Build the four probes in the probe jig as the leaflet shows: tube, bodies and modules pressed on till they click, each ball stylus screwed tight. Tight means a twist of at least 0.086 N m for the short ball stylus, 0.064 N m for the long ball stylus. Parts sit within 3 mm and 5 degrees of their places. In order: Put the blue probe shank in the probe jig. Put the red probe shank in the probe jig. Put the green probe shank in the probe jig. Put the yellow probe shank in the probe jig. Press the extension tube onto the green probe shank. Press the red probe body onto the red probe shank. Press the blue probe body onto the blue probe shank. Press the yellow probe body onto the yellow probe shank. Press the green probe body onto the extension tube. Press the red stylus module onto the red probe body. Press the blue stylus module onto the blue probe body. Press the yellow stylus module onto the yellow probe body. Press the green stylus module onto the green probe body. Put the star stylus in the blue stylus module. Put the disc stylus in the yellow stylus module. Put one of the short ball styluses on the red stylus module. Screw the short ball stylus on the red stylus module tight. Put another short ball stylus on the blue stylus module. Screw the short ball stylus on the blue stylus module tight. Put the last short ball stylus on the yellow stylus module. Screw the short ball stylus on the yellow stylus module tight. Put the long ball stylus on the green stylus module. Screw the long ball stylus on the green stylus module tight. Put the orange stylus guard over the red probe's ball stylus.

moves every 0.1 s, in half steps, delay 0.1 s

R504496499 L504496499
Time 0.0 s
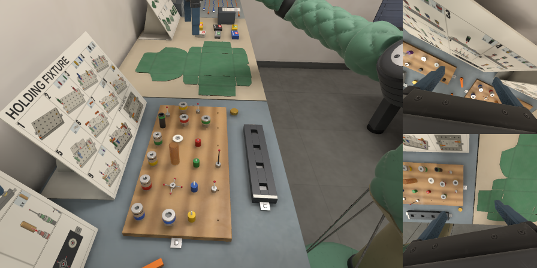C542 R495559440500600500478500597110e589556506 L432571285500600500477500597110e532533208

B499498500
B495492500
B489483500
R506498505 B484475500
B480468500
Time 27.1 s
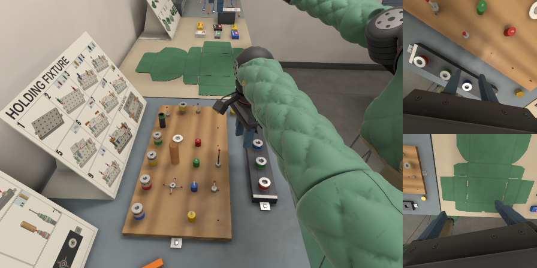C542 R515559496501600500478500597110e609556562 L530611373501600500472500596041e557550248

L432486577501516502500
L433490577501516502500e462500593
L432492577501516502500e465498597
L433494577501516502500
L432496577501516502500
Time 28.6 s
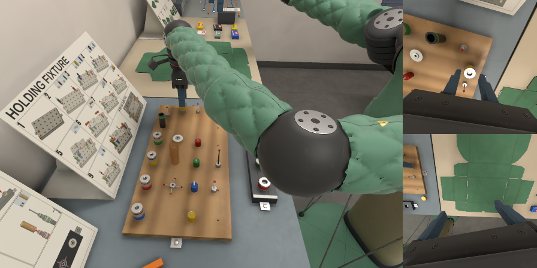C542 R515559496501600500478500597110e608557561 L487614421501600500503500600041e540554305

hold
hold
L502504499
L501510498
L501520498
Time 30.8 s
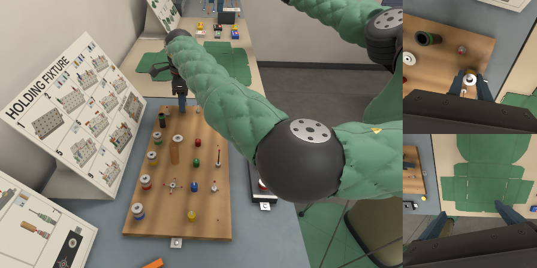C542 R515559496501600500478500597110e608557561 L487619421500600500503500600029e539557305

L535428485e503464489
L560430471e506466465
L586446459500498500500e508476450
L599468453499496498500
L602486450499496498500
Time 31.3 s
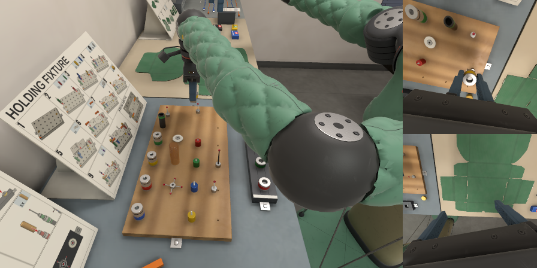C542 R515559496500600500478500597110e608557561 L499604416499600500503500600029e541548295

L604502450
L608512450499496498500e512510442
L608520450e511512448
L602524452e512514450
L593532457499498498500
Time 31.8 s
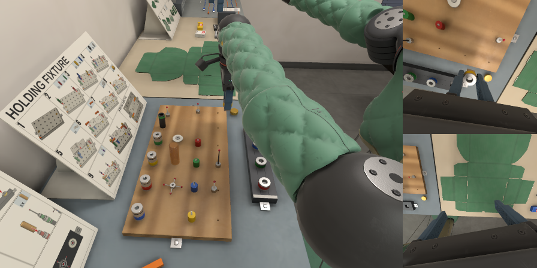C542 R515559496500600500478500597110e609556561 L525605403499600500500500600029e545547278

L583536462
L562536471500498500500
L542530481
L524520489
L511510495
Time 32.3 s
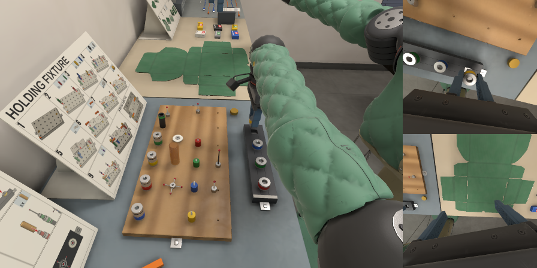C542 R515559496501600500478500597110e608557561 L544614394499600500498500600029e547552268

hold
hold
hold
L502500499500498500500
L502506499
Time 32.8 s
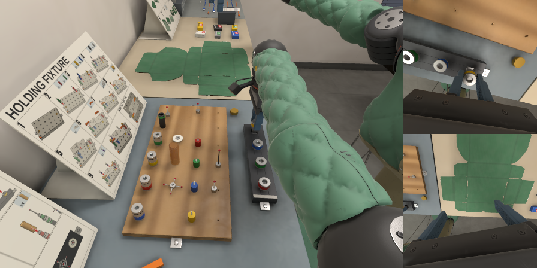C542 R515559496501600500478500597110e608557561 L545616394500600500498500600029e547553268

L502508499
L501508498
L501510498
L504512499
L504514499
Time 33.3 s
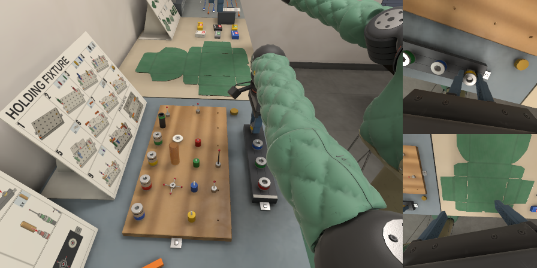C542 R515559496501600500478500597110e608557561 L545620394500600500497500600029e547555268

L504512499
L504508499
hold
hold
L504502499500500500513
hold
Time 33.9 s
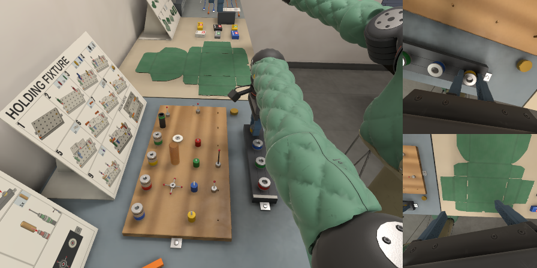C542 R515559496501600500478500597110e608557561 L545622394500600500497500600029e547556268

hold
L501496498
L501490498
L502480499
L498470501
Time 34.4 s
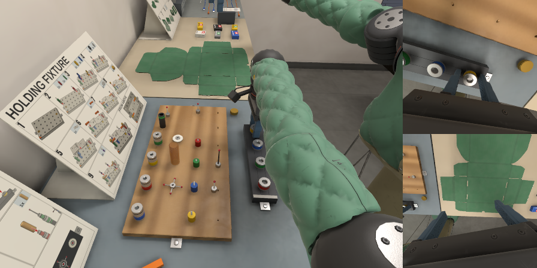C542 R515559496501600500478500597110e608557561 L545622394500600500497500600042e547557268

L492460500
L471456501e499476509
L440458504502502499500
L416464507
L404472508500502500500
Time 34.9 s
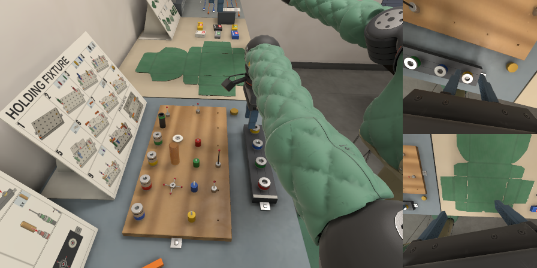C542 R515559496501600500478500597110e608557561 L538613395500600500498500600042e547551269

L400476509
L396478509501502502500e488496537
L399482510501504502500e488496541
L398482508e487498546
L398488508501504502500e486504550
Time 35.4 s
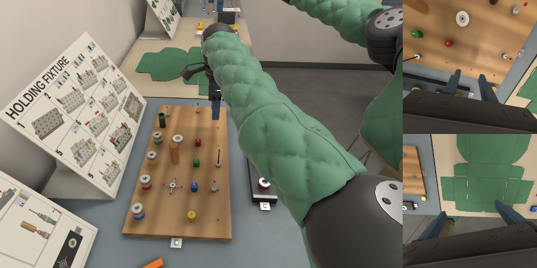C542 R515559496501600500478500597110e609556561 L510607397501600500500500600042e545549275

L396490509
L400494509
L402498509499502502500
L414504507
L432508504501502502500e490510555
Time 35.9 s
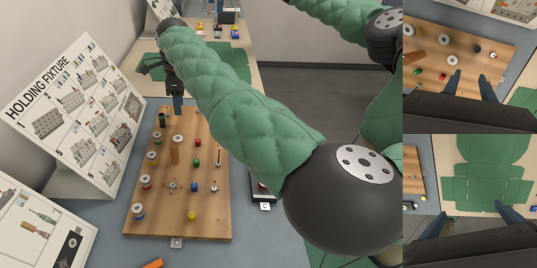C542 R515559496501600500478500597110e609556561 L483606400501600500503500600042e542550287

L452512502e493510544
L475512501e493516533
L492508500
hold
hold
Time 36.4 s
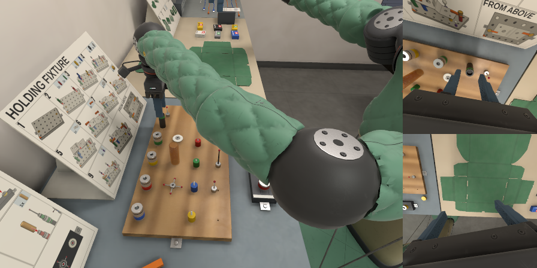C542 R515559496501600500478500597110e609556561 L471609401500600500503500600042e541552294

L502498499
L502498499
hold
hold
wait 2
L504506499500500500490
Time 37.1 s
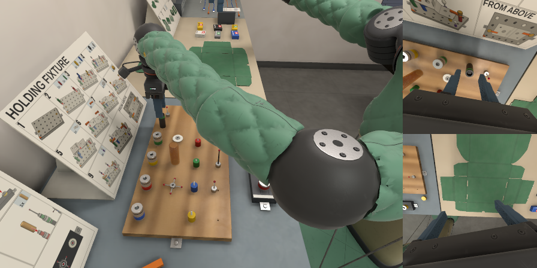C542 R515559496501600500478500597110e609556561 L471609401500600500503500600042e541552294

L503518497
L503530497
L501536498
L501530498
L501520498
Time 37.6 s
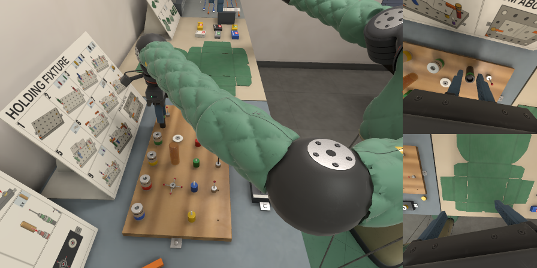C542 R515559496501600500478500597110e609556561 L471616401500600500503500600032e541556294

L504506499
L504500499
hold
hold
L502496499500500500468
hold
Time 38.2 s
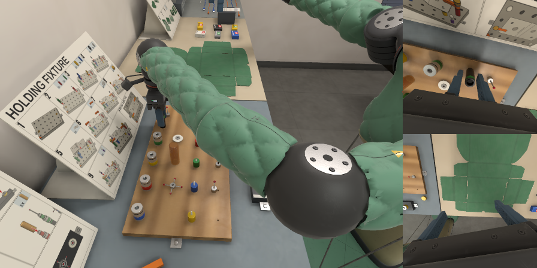C542 R515559496501600500478500597110e609556561 L471619401500600500503500600032e541558294

hold
hold
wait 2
L503490497
L503480497
L509468495
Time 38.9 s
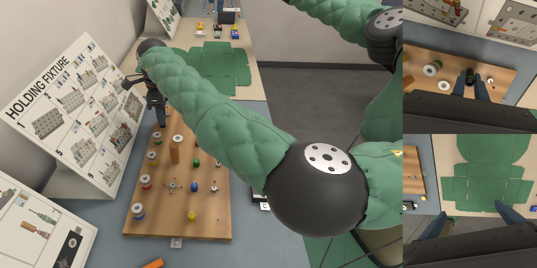C542 R515559496501600500478500597110e609556561 L471618401500600500503500600019e541557294

L520462490e500484500
Re489510497 L539460478e504480478
L564464462e510484451
Re484520495 L579472451e514494437
L591472447e518494430
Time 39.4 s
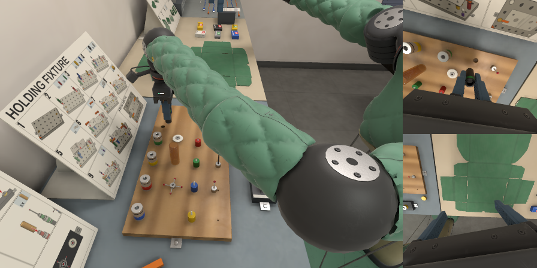C542 R515559496501600500478500597110e609556562 L479610396500600500503500600019e542552286

L596480446499502498500e519498433
L596480446e523496430
L596486444e524498434
L598486443e527498431
L596490444e527502437
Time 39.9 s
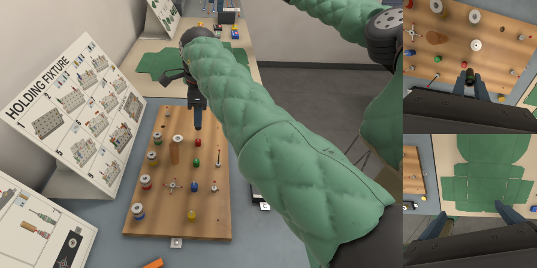C542 R515558496500600500478500597110e609556562 L503605382499600500504500600019e549548264

L598490443e530502434
L596496444e530506441
L596500446499502498500e532506440
L592502447e532508442
L583506452e530506449
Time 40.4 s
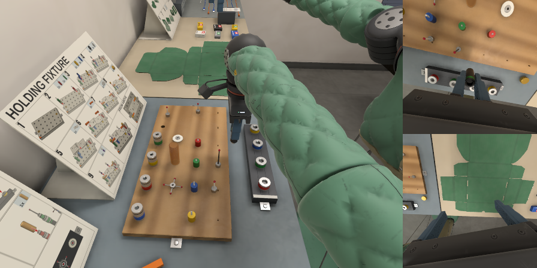C542 R515559496501600500478500597110e609556562 L528604368500600500505500600019e558548245

L567510461
L550514472
L530514482
L516510491500500500500
L507504496
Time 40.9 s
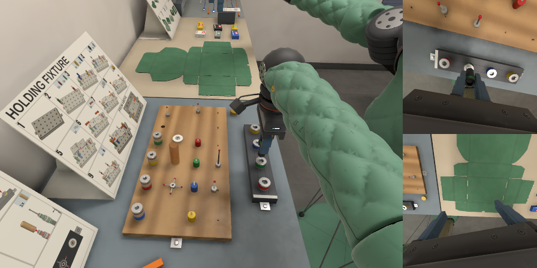C542 R515559496501600500478500597110e609556562 L543607359500600500505500600019e565549235

hold
hold
hold
L502502499
L502506499
L502508499
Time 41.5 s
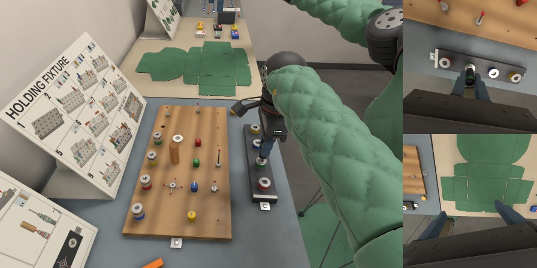C542 R515559496501600500478500597110e609556562 L543608359500600500505500600019e565550235

L504508499
L504514499
L502518499
L502520499
L504520499
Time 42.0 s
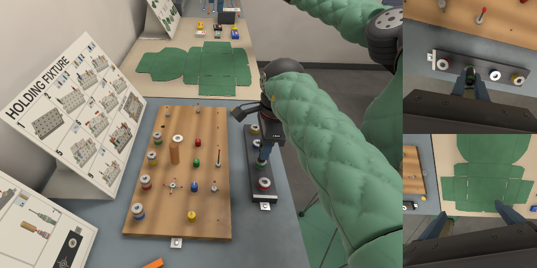C542 R515559496501600500478500597110e609556562 L543612359500600500505500600019e565552235

L504520499
hold
L504510499
L504504499
L504502499
